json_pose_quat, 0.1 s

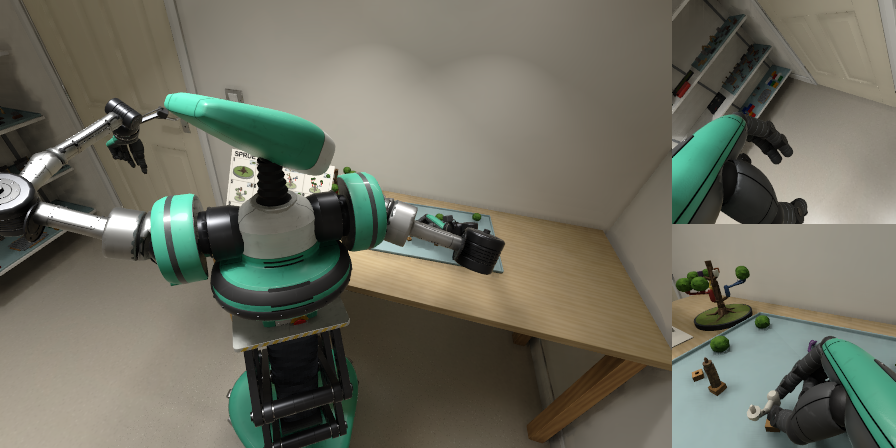R 266 -533 39, 30 66 -69, 95 -23 20, 2, tips 16 34 124, 16 57 126, 7 44 67, -10 42 60, -21 40 54. L 475 368 330, 0 0 -100, -85 -53 0, 45, tips 15 -16 124, 24 -76 125, 6 -77 125, -10 -40 66, -21 -39 59. Base. Camera -538 44 835, 74 -24 -63, -28 -96 3
{"right": {"position": [0.266, -0.533, 0.039], "rotation": [0.168, -0.697, -0.598, -0.359], "gripper": 0.002, "thumb": [0.016, 0.034, 0.124], "index": [0.016, 0.057, 0.126], "middle": [0.007, 0.044, 0.067], "ring": [-0.010, 0.042, 0.060], "little": [-0.021, 0.040, 0.054]}, "left": {"position": [0.475, 0.368, 0.330], "rotation": [0.002, -0.875, 0.485, 0.002], "gripper": 0.045, "thumb": [0.015, -0.016, 0.124], "index": [0.024, -0.076, 0.125], "middle": [0.006, -0.077, 0.125], "ring": [-0.010, -0.040, 0.066], "little": [-0.021, -0.039, 0.059]}, "base": [0.000, 0.000, 0.000]}

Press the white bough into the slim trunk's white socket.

{"right": {"position": [0.256, -0.531, 0.040], "rotation": [0.180, -0.698, -0.593, -0.360], "gripper": 0.000, "thumb": [0.016, 0.041, 0.122], "index": [0.017, 0.051, 0.124], "little": [-0.021, 0.041, 0.053]}, "left": {"position": [0.475, 0.369, 0.331], "gripper": 0.046}}
